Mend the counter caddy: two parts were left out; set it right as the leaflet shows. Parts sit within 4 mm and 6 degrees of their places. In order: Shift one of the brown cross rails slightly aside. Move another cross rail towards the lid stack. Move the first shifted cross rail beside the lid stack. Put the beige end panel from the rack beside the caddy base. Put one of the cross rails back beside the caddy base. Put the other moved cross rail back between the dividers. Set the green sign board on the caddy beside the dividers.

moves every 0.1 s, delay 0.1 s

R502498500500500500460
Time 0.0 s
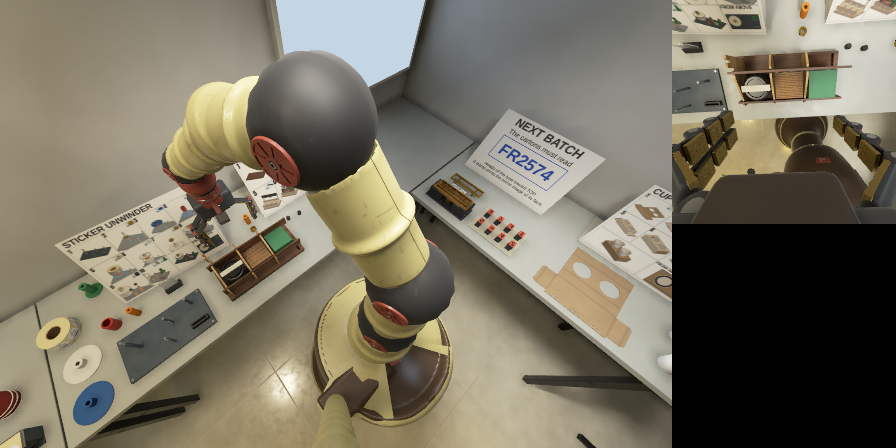C559 R423665341501600500577499564132e496537294

R503499500500498500460
R505501502500495500460
R510503504500491500500
R514505507500486500500
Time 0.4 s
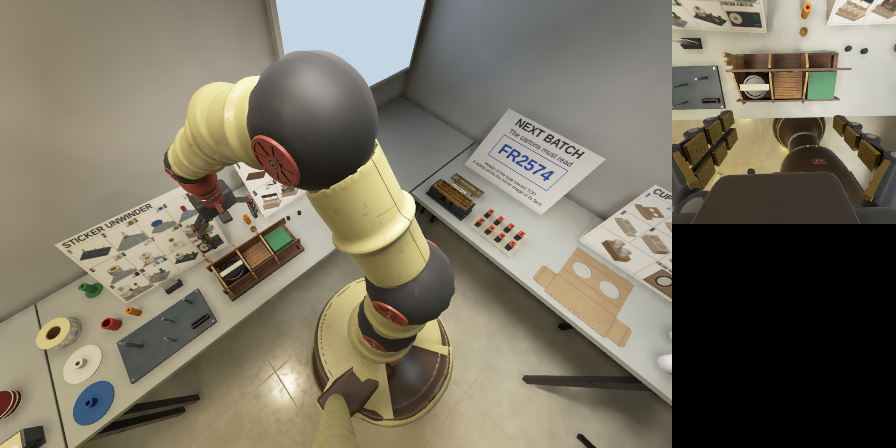C559 R424666342501600500573499568131e496537295

R517507509500483501460
R517507509500481501460
R518507509500481500460
R517508509501481500460
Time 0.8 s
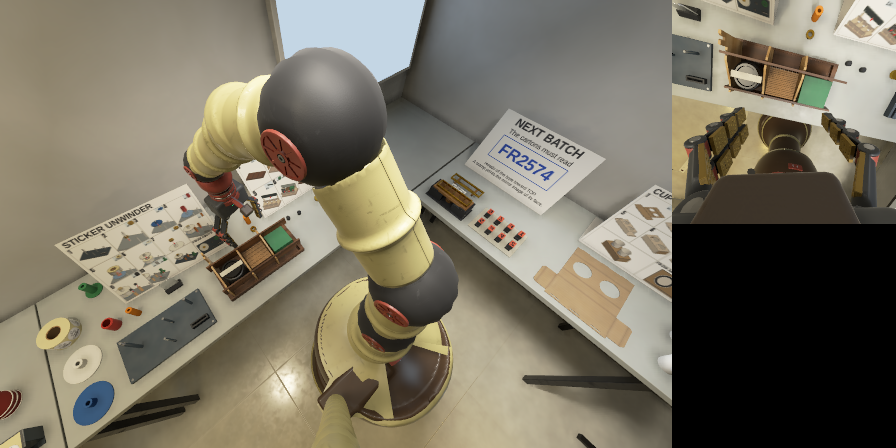C559 R431670345500600499552501585102e498537296

R517508509501481500460
R518507508500481499460
R518507509500482500460
R517508509501482500460
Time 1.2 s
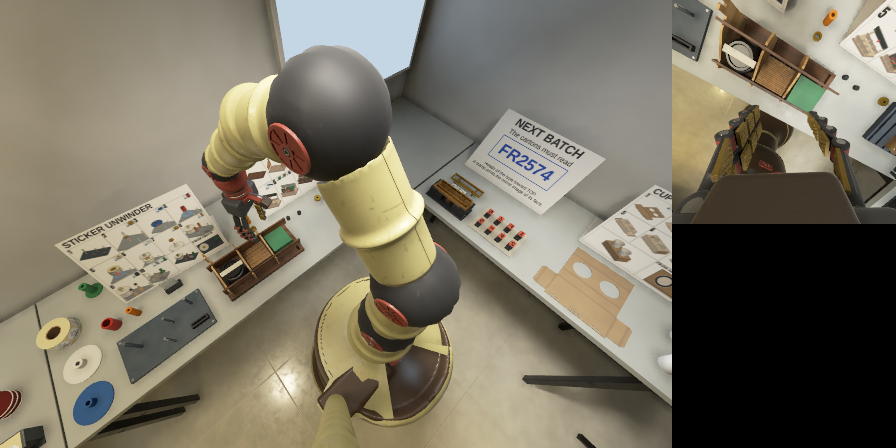C559 R439674350500600499523501597060e500537298

R517507509501481500461
R517507509500481500500
R518508509500481500500
R518509509501481500500
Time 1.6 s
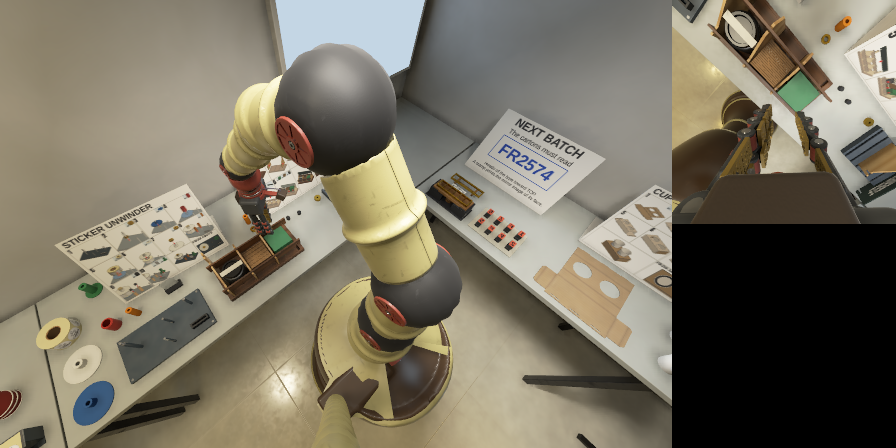C559 R446678354500600499494501600024e501538300

R517509509501481500500
R517510508500481499500
R518513509500481499500
R518517509500481500500
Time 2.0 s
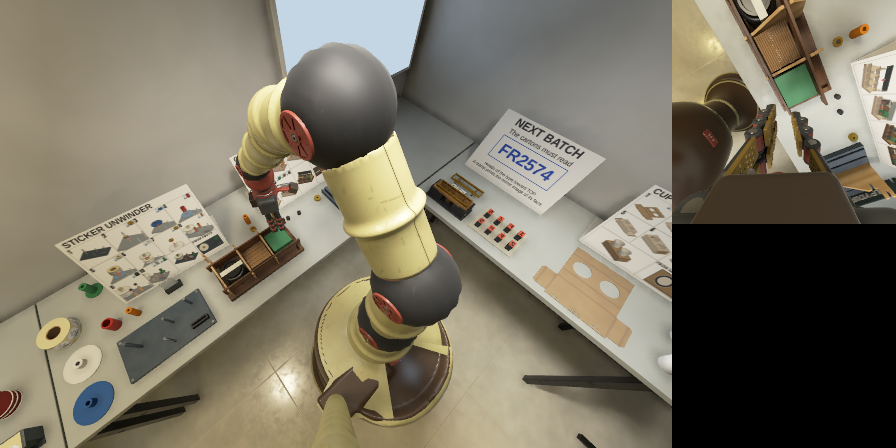C559 R452683358501600499465501594022e501539304

R518521509501482500500
R517526508501482500500
R516534507500483500500
R513542506500487500500
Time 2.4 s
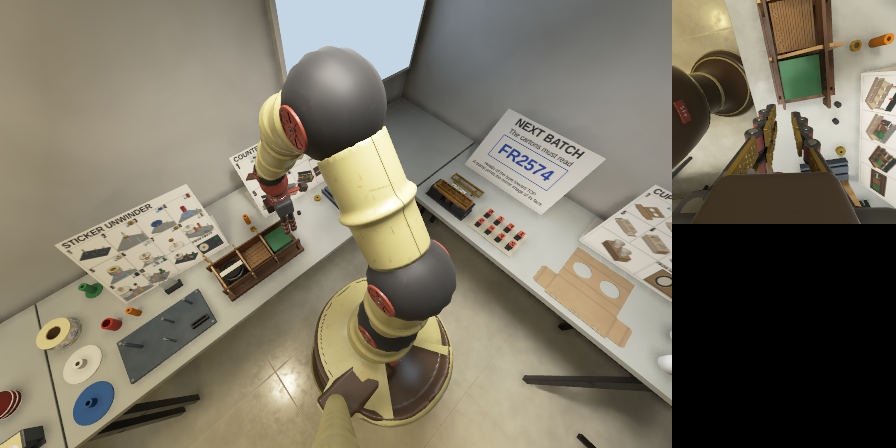C559 R459696361501600499441501581022e499544311

R509539504501492500500
R504528502
R501514500
R501504498
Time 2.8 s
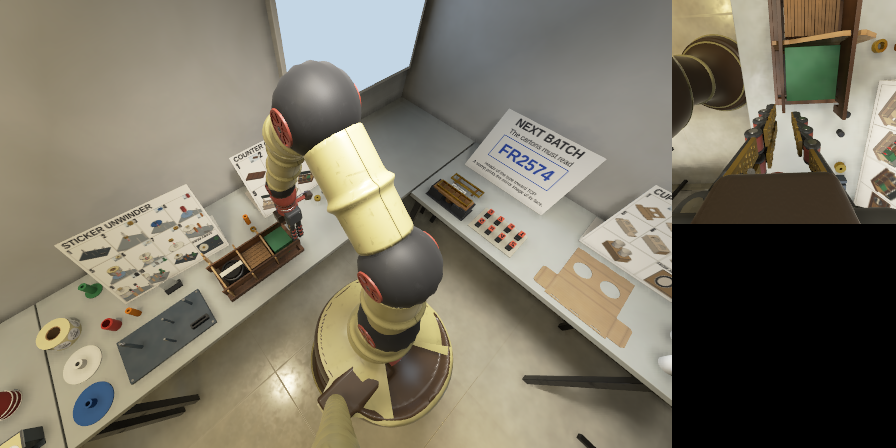C559 R461709362501600499435501576022e494551318

hold
hold
R501499501
hold
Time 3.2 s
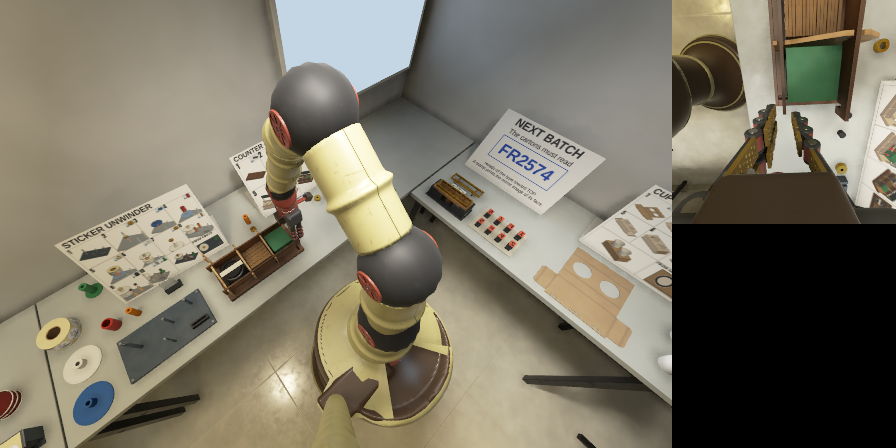C559 R461709362501600500435501576022e494551318

hold
R502497500
R502497500500499500500
hold
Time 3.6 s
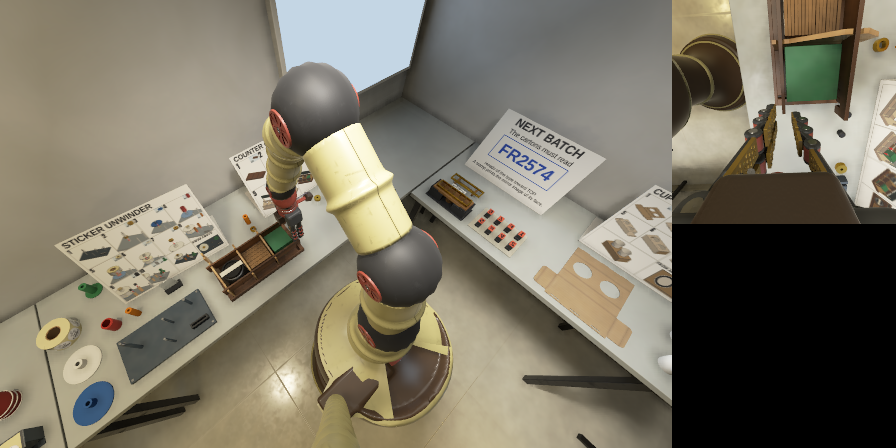C559 R461709362501600500435501576022e494551318

hold
R500505499
R500513498500500501500
R500519497
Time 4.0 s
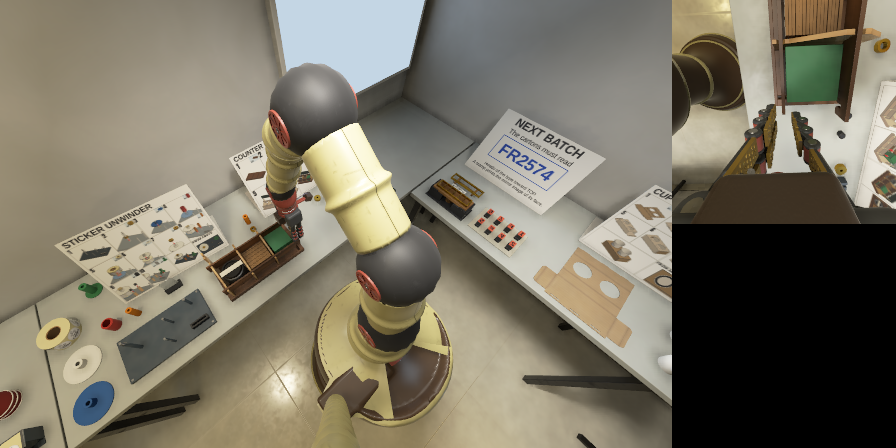C559 R461712362501600499435501576022e493552320

R500521498
R500519498
R501514499
R501506500
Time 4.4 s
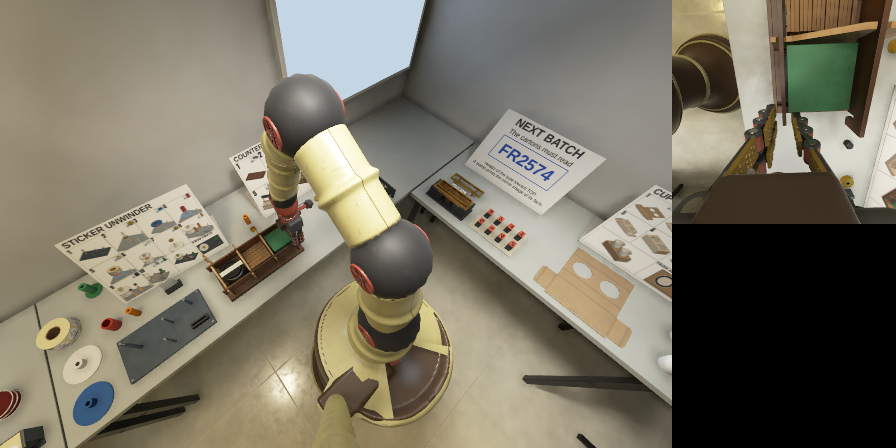C559 R461721361500600499435501576022e489557324

R501501499
hold
R501499499500500500478
hold
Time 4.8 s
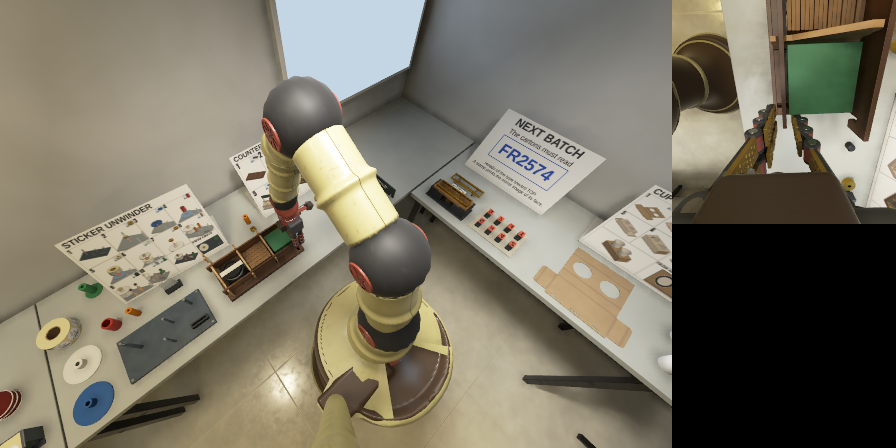C559 R461721361500600500435501576022e489558325

R501498500
hold
hold
hold
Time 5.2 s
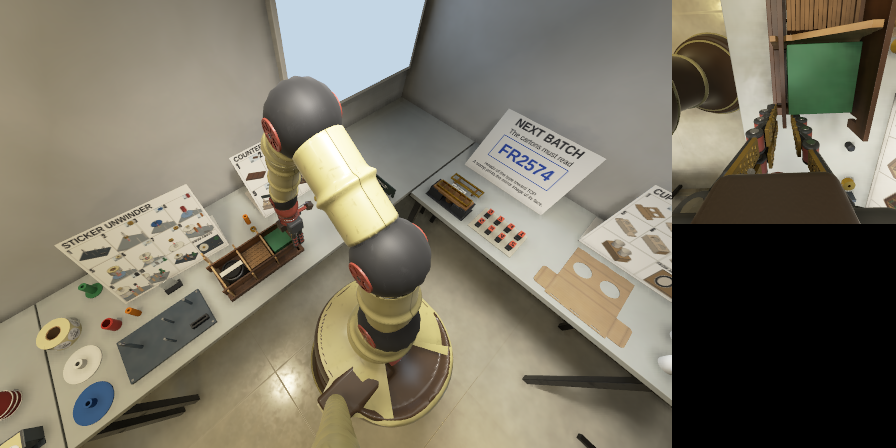C559 R461721361500600499435501576016e489558325

hold
R501499500
hold
hold
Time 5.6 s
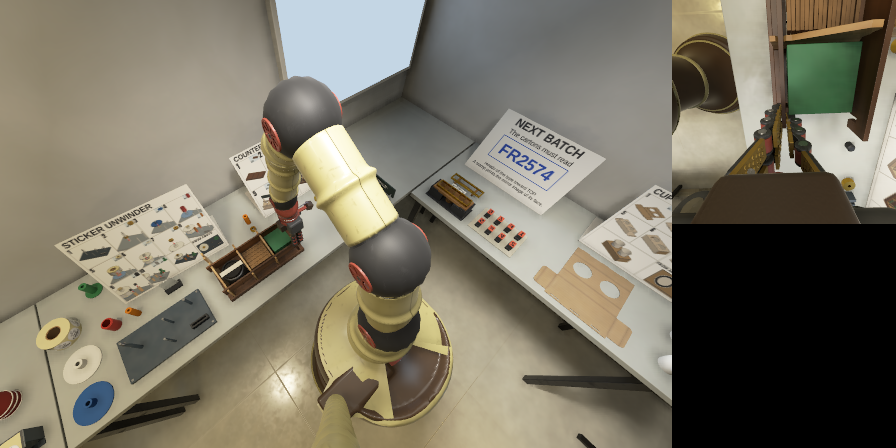C559 R461721361500600499435501576005e489558325

R501498500
R501492500
R501486499
R500483498
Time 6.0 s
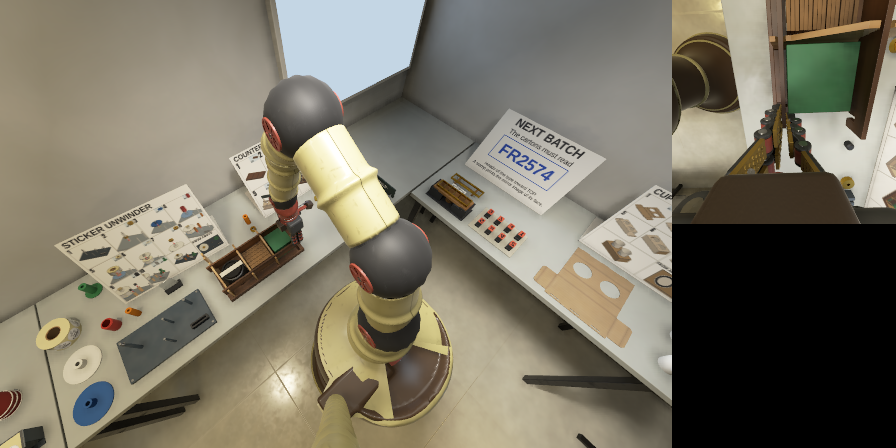C559 R461719361500600500435500576005e490556323

R498486496
R492491492
R486496488
R486500487
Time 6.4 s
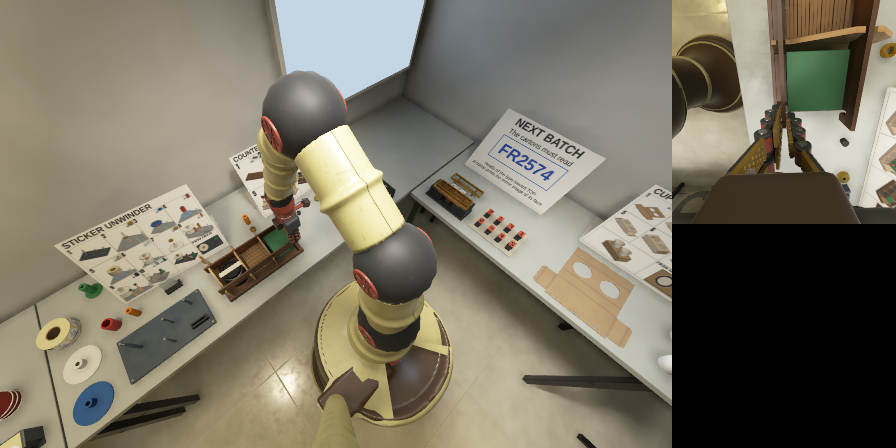C559 R458715359501600500435501576005e490554320

R489500490
R494500493
hold
hold
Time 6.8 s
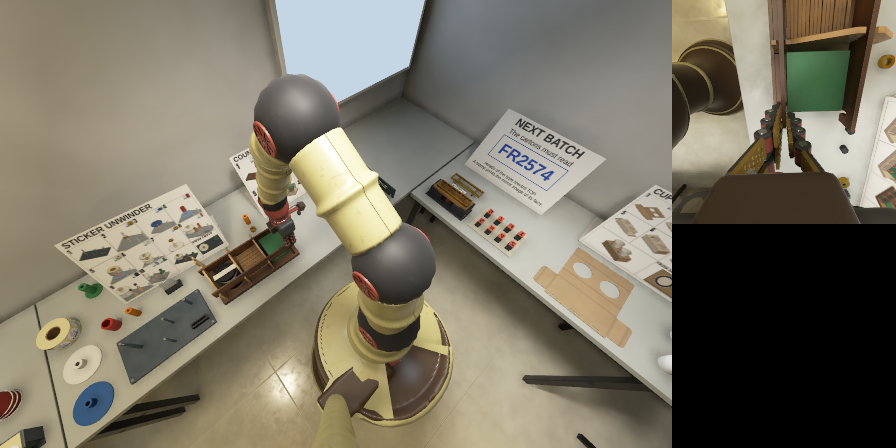C559 R455715356501600500436501576005e488554318

hold
R499500498500499501510
R499500498500499501509
hold
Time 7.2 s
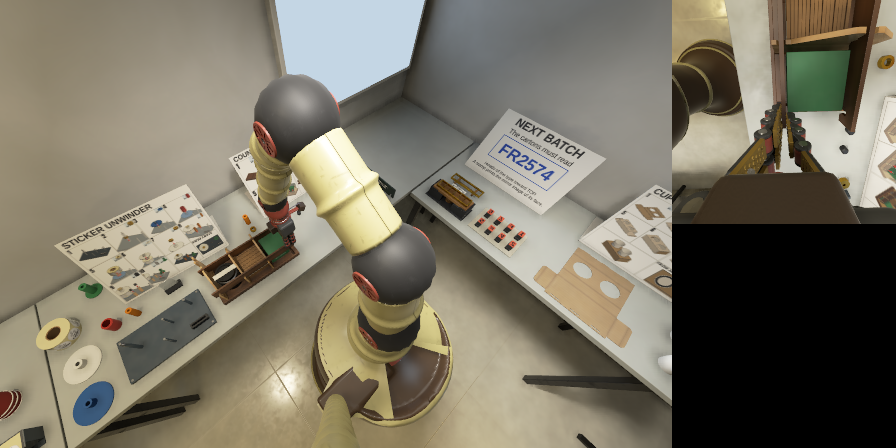C559 R455715356500600500436500576005e488554318

hold
hold
hold
R502495500
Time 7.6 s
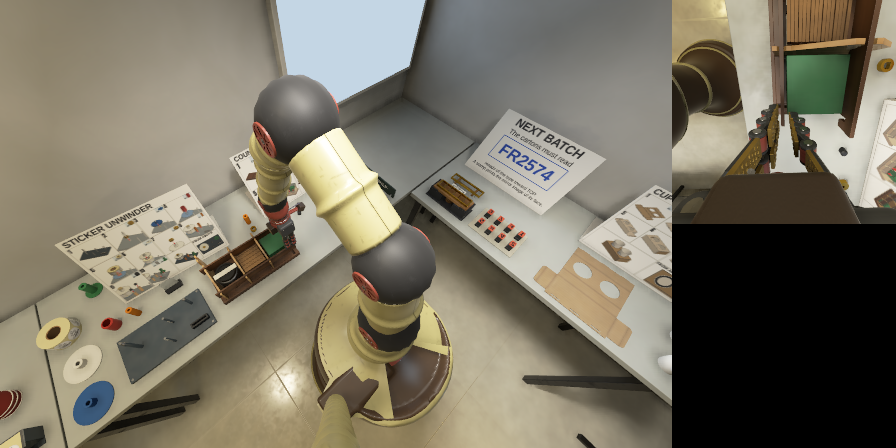C559 R455715356500600500435500576015e488554319

R502488500
R499480501499501500507
R493474502499502500500
R482475506500502500500
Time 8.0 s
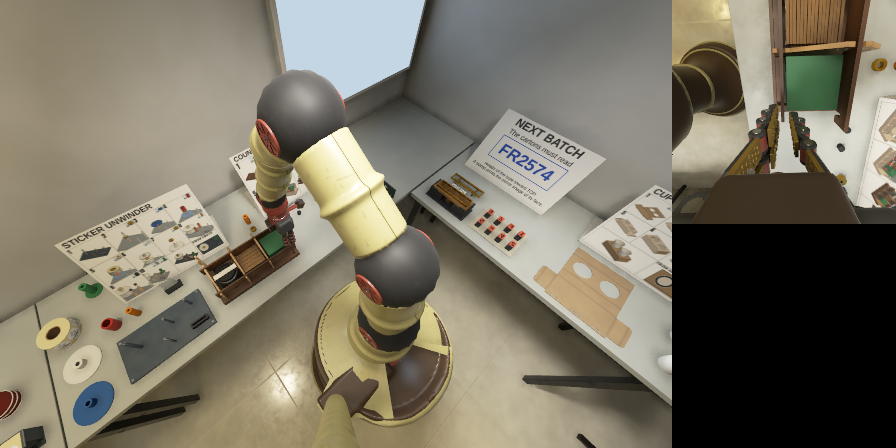C559 R454710356500600499436501577015e490552316

R470482509
R461488511
R457490512
R461492511
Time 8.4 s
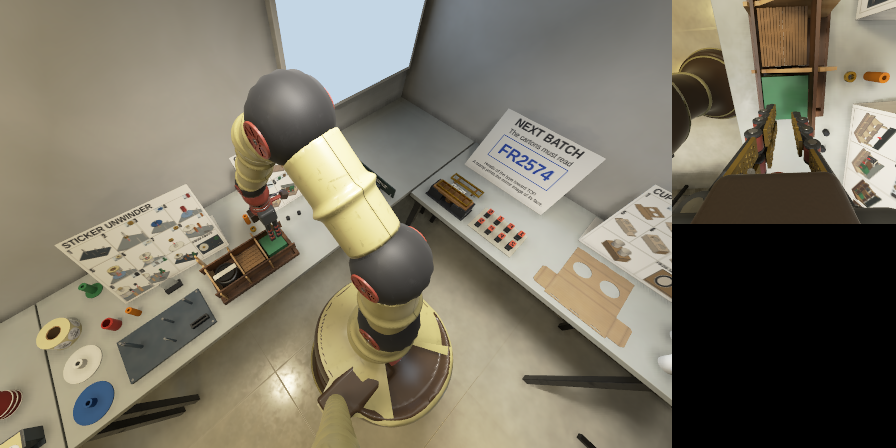C559 R440703361501600500437501577022e487551315

R470495509
R481501505
R491506503
R497507501
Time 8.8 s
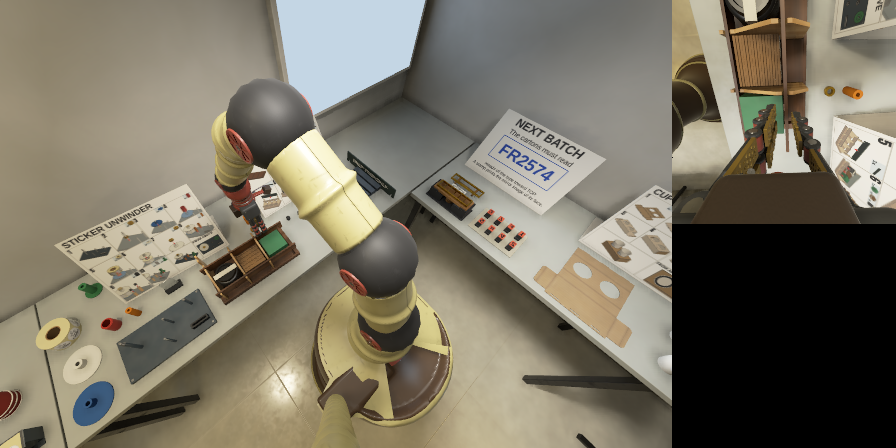C559 R428703364501600499437501577022e479555318

R500503500
R501500500500500501500
hold
R502498500
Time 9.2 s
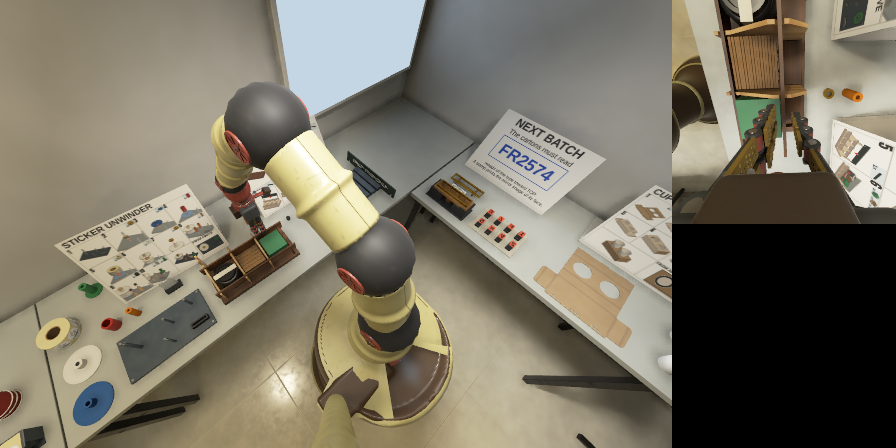C559 R427705364500600499437501577022e479556318

R502500500
R502505500
R503511499500501501500
R502515500
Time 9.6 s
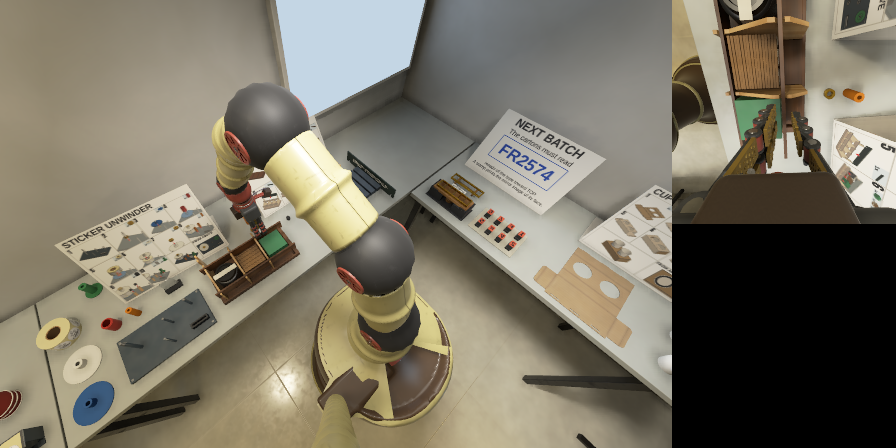C559 R427707364500600499437500578022e478557319

R502515500
R501512500
R502507499
R502502499
